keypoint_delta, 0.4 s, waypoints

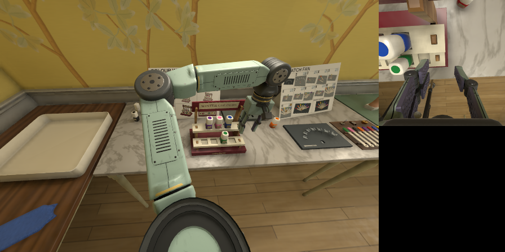R 259 407 388, 0 100 -3, 100 0 0, 46. Base. Camera 549, 0 71 70, 100 0 0

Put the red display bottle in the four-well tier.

R583501526501501510500500494 B500501500
